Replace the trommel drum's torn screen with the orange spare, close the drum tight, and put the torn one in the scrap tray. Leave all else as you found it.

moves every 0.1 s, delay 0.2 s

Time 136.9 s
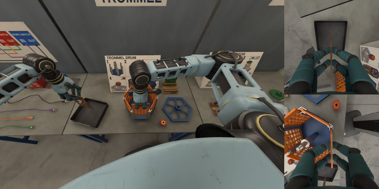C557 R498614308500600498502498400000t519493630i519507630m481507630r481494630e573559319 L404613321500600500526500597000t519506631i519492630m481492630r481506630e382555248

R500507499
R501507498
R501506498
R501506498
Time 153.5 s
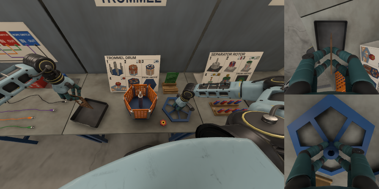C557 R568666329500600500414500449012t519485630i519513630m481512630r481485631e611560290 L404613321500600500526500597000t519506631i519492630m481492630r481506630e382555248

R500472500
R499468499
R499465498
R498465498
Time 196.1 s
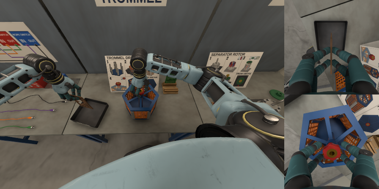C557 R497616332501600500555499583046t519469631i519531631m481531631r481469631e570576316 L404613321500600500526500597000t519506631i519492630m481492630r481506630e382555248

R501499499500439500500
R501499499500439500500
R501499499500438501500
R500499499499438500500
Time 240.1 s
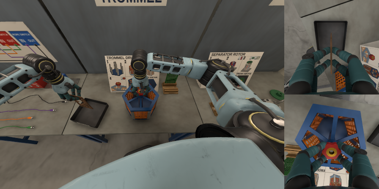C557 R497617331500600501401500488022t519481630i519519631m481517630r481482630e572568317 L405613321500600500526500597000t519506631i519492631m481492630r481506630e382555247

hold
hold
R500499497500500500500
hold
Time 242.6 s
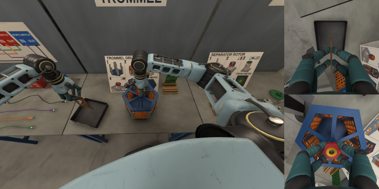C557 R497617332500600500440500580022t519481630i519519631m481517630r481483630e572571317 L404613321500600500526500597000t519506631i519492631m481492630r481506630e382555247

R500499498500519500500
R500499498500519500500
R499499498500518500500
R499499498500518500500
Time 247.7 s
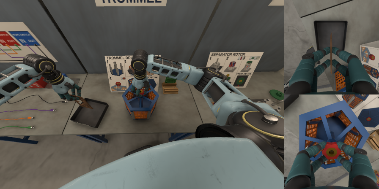C557 R498617331501600499571500571022t519481630i519519630m481518630r481483630e571576315 L404613321500600500526500597000t519506631i519492631m481492630r481506630e382555248

hold
hold
R500499499500502500500
hold
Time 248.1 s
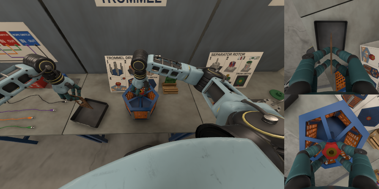C557 R498617332501600499572500569022t519481630i519519630m481518630r481483630e571576315 L404613321500600500526500597000t519506631i519492631m481492630r481506630e382555248

hold
R500500499501502500500
hold
R500500499500503500500
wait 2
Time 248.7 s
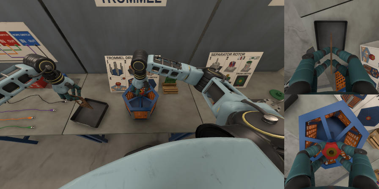C557 R497617332500600500573500569022t519481630i519519630m481518630r481483630e571576315 L404613321500600500526500597000t519506631i519492631m481492630r481506630e382555248

hold
hold
R500500499500502500500
hold
R500500499500503500500
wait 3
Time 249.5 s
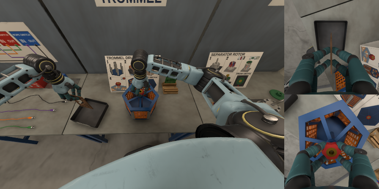C557 R497617332500600499574500567022t519481630i519518630m481518630r481483630e570576315 L404613321500600500526500597000t519506631i519492631m481492630r481506630e382555248

R500500499500500500500
hold
hold
hold
hold
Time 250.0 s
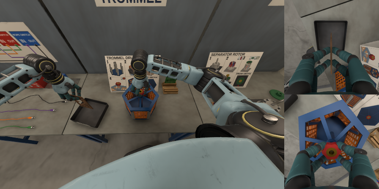C557 R497617332500600499574500568022t519481630i519519630m481518630r481483630e570576315 L404613321500600500526500597000t519506631i519492631m481492630r481506630e382555248

Rt500510496i500483493m500484493r500514494
Rt500501500i500498500m500498500r500501500
Rt500498500i500502500m500502500r500498500
Rt500496500i500504500m500504500r500496500
Rt500491500i500509500m500510500r500490500
Rt500484500i500517500m500517500r500482500
R501499499t500488500i500514500m500515500r500485500
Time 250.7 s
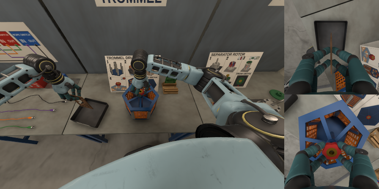C557 R498617332501600499574500567028t519477630i519522631m481521630r481480630e571576315 L404613321500600500526500597000t519506631i519492631m481492630r481506630e382555248

Rt500493500i500509500m500509500r500491500
Ri500503500m500503500
Rt500500501r500499501
hold
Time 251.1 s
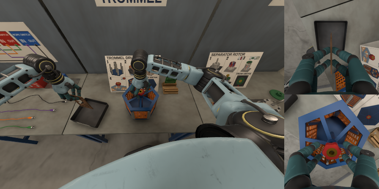C557 R498617332501600499574500567055t519464631i519536631m481536631r481464631e571576315 L404613321500600500526500597000t519506631i519492631m481492630r481506630e382555248

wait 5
R501498499
R501494499
R501489499
R501484499e500487505
R501481499e501480507
R501479499e501476508
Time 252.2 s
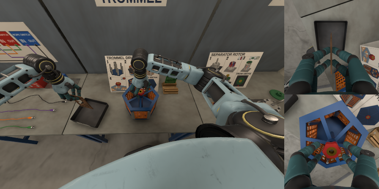C557 R498616332500600499574500567055t519464631i519536631m481536631r481464631e571576316 L404613321500600500526500597000t519506631i519492631m481492630r481506630e382555248

R501481499e499479507
R501484499
R501489499
hold
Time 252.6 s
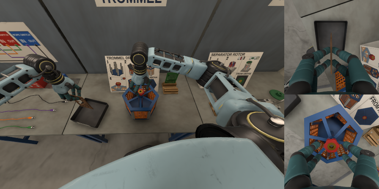C557 R498609332501600499574500567055t519464631i519536631m481536631r481464631e571569318 L404613321500600500526500597000t519506631i519492631m481492630r481506630e382555248

hold
R501499499
hold
hold
R506494499500497500500e504491501
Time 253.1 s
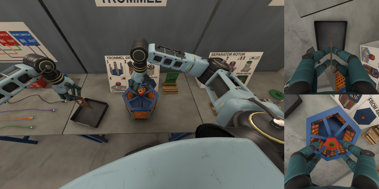C557 R498606332500600499574500567055t519464631i519536631m481536631r481464631e571567318 L404613321500600500526500597000t519506631i519492631m481492630r481506630e382555248

R512488499500495500500e512486500
R520481500501492500500e519483498
R526478501501491500500
R530477501500489500500
R532478501500489500500
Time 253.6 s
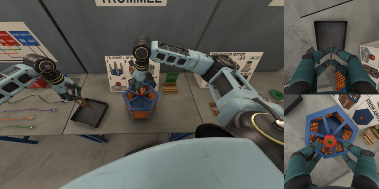C557 R501603332500600499571500571055t519464631i519536631m481536631r481464631e575563318 L405613321500600500526500597000t519506631i519492631m481492630r481506630e382555248

R534482501500488500500
R536486503500489500500
R538490503499489499500
R539493502500489499500
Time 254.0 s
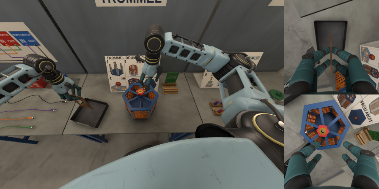C557 R511595333500600501561500579055t519464631i519536631m481536631r481464631e584559315 L404613321500600500526500597000t519506631i519492631m481492630r481506630e382555248

R539495502500489499500
R539496503500489500500
R539495504499490500500
R538494504500490500500
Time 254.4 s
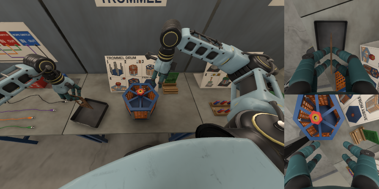C557 R525593334500600501549499587055t519464631i519536631m481536631r481464631e595557309 L404613321500600500526500597000t519506631i519492631m481492630r481506630e382555248

R537493503500490499500
R535492503500490499500
R531494502500491499500
R526496501500493499500
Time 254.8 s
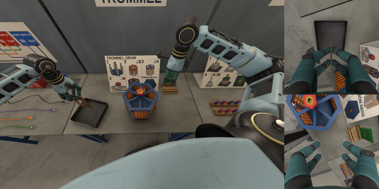C557 R538591336499600500538500593055t519464631i519536631m481536631r481464631e604555301 L404613321500600500526500597000t519506631i519492631m481492630r481506630e382555248

R517498500
hold
R502499499
R500499499500500500500
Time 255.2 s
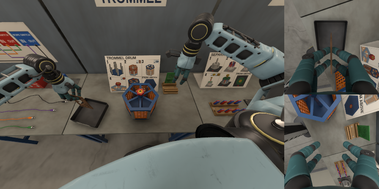C557 R547589337500600500529500596055t519464631i519536631m481536631r481464631e609552295 L404613321500600500526500597000t519506631i519492631m481492630r481506630e382555248

hold
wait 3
R499500498
hold
hold
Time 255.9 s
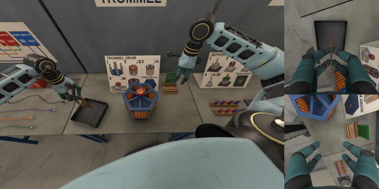C557 R548589337500600500529500596055t519464631i519536631m481536631r481464631e609552294 L404613321500600500526500597000t519506631i519492631m481492630r481506630e382555248

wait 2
L499499498501500500500
L499500497502500499500
L499500496504500499500
L499501495505500499500
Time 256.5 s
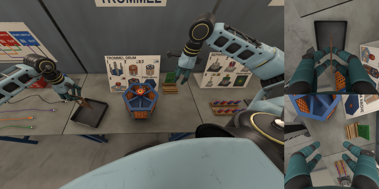C557 R548589337500600500529500596055t519464631i519536631m481536631r481464631e609552294 L404613321500600500526500597000t519506631i519492631m481492630r481506630e382555248

L498502494506500499500
L498504493507500498500
L497505493508500497500
L497505493509500497500
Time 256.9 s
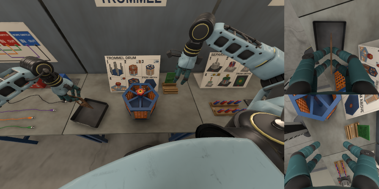C557 R548589337500600500529500596055t519464631i519536631m481536631r481464631e609552294 L404614320501600506526494596000t519506631i519492631m481492630r481506630e380556244

L497506492509500497500
L498507491510500497500
L499507490511500497500
L499509490512500497500
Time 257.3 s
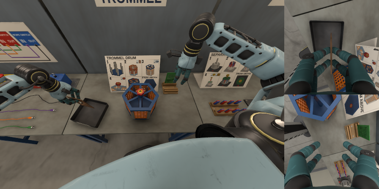C557 R548589337500600500529500596055t519464631i519536631m481536631r481464631e609552294 L403616318504599516525484595000t519506631i519492631m481492630r481506630e377557237

L498510490512500497500
L496512490512500496500
R500500499 L496513491513500496500
L495514492513500496500
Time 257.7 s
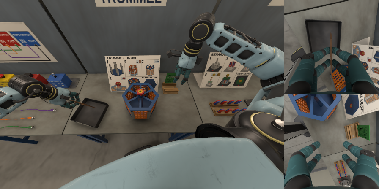C557 R548589337500600500529500596055t519464631i519536631m481536631r481464631e609552294 L402619315508595529524470592000t519506631i519492631m481492630r481506630e375558227

L496516492513500496500
L497517491513500496500
L497518490514500497500i500523487
L498518491514500497500
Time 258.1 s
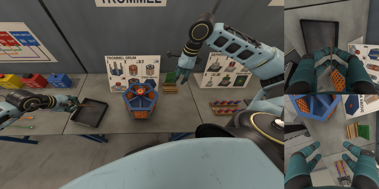C557 R548589337500600500529500596055t519464631i519536631m481536631r481464631e609552295 L401624313512589543523455586000t519506631i519492631m481492630r481506630e374558218

L498519492513500496500
L498519493513500496500
L498519493513500497500
L498519494512500497500
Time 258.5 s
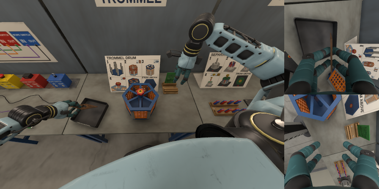C557 R548589337500600500529500596055t519464631i519536631m481536631r481464631e609552295 L400631311515581557521441578000t519506631i519492630m481492630r481506630e374559211

L498519494512500497500
L498518496511500497500
L499517497511500497500
L499517498510500497500
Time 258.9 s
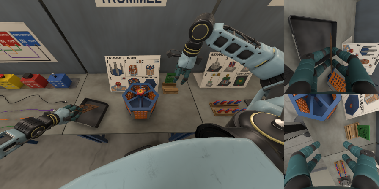C557 R548589337500600500529500596055t519464631i519536631m481536631r481464631e609552295 L399638309518571568518429568000t519506631i519492630m481492630r481506630e375560208

L499517497509500498500
L499515497508500498500
L497513496507500498500
L497510497506500498500
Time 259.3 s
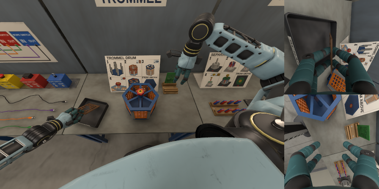C557 R548589337500600500529500596055t519464631i519536631m481536631r481464631e609552295 L399644309521561576516421559000t519506631i519492630m481492630r481506630e376565207

L499508498505500499500
L500506499
L501504499502499500500
hold
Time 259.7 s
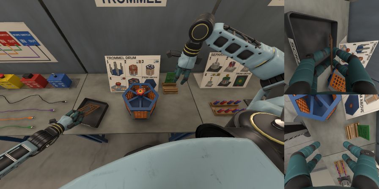C557 R548589337500600500529500596055t519464631i519536631m481536631r481464631e609552295 L398648308523555581514416553000t519506631i519492630m481492630r481506630e378571205

hold
L501499499501500500500
hold
hold
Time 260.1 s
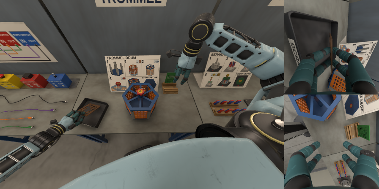C557 R548589337500600500529500596055t519464631i519536631m481536631r481464631e609552295 L398649308522553582514415552000t519506631i519492630m481492630r481506630e379573204

hold
L501500499
hold
L501501499
hold
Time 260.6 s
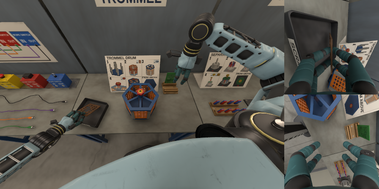C557 R548589337500600500529500596055t519464631i519536631m481536631r481464631e609552295 L398649308522553582514415551000t519506631i519492630m481492630r481506630e379573203

L500501499
L500501499
L501502499
hold
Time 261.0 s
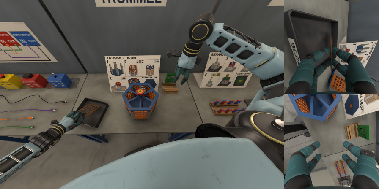C557 R548589337500600500529500596055t519464631i519536631m481536631r481464631e609552295 L398650308522553582514415551000t519506631i519492630m481492630r481506630e379574204

L501501499
L500501499
L500501499
L500501499
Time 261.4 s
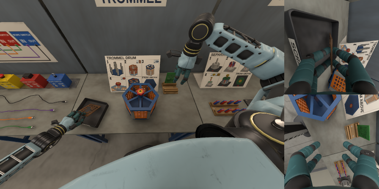C557 R548589337500600500529500596055t519464631i519536631m481536631r481464631e609552295 L399650308522553582514415551000t519506631i519492630m481492630r481506630e379574204

L500501499
L500502499
L501502499
L501502498
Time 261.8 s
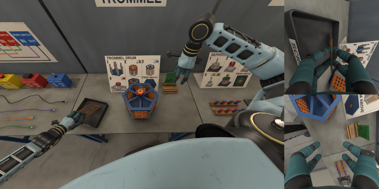C557 R548589337500600500529500596055t519464631i519536631m481536631r481464631e609552295 L398651308522553582514415551000t519506631i519492630m481492630r481506630e379575204

hold
L500501499
L500501500
L501501500
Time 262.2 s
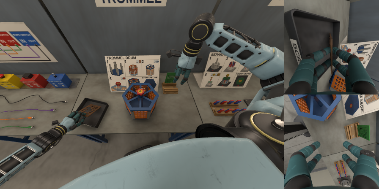C557 R548589337500600500529500596055t519464631i519536631m481536631r481464631e609552295 L398652308522553582514415551000t519506631i519492630m481492630r481506630e379575204

L501501499
L501502499
hold
L500502499
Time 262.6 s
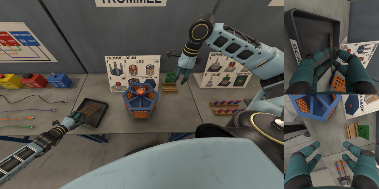C557 R548589337500600500529500596055t519464631i519536631m481536631r481464631e609552295 L398652308522553582514415551000t519506631i519492630m481492630r481506630e379576204

hold
hold
hold
L501499501497500501500t500489495i500518491m500518490r500484491
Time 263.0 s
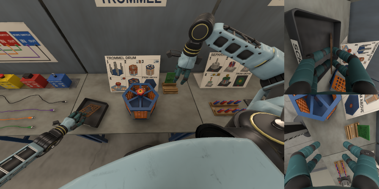C557 R548589337500600500529500596055t519464631i519536631m481536631r481464631e609552295 L398653309522553582514415551000t519506631i519492630m481492630r481506630e380576205

L502498502495500501500t500496498i500506497m500506497r500494497
L502498502493500502500t500501500i500499500m500499500r500501500
L502498502492500502500t500503500i500497500m500497500r500503500
L502498502492500502500t500505500i500495500m500495500r500505500
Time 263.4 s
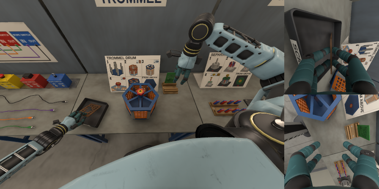C557 R548589337500600500529500596055t519464631i519536631m481536631r481464631e609552295 L398653309522556580514417554000t519507631i519491631m481491631r481507630e379575206

L501498502492500502500t500519500i500483500m500483500r500518500
L501499501492500502500t500526500i500472500m500472500r500528501
L501499501491500503500t500525500i500474500m500474500r500525501e496489513
L501499502491500503500i500483500m500483500r500517500
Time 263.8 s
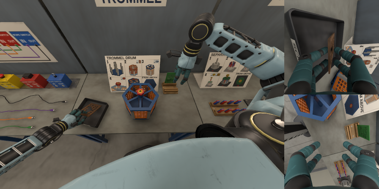C557 R548589337500600500529500596055t519464631i519536631m481536631r481464631e609552295 L399653310520564574516423562020t519518632i519482631m481482631r481516631e377571210

L502498503491500502500
L503498503492500502500
L503499503492500502500
L503500503492500502500i500501500
